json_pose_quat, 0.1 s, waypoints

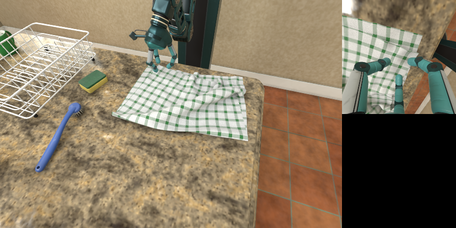R 441 -14 49, 0 0 -100, -95 30 1, 46, tips 0 -31 153, 27 16 152, -27 16 153. Camera 988 247 498, -57 -24 -79, -34 94 -4
{"arm": {"position": [0.441, -0.014, 0.049], "rotation": [0.001, 0.590, -0.808, -0.003], "gripper": 0.046, "thumb": [0.000, -0.031, 0.153], "index": [0.027, 0.016, 0.152], "middle": [-0.027, 0.016, 0.153]}}

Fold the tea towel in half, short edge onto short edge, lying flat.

{"arm": {"position": [0.429, -0.018, 0.024], "rotation": [-0.001, 0.569, -0.823, 0.001], "index": [0.028, 0.015, 0.152]}}
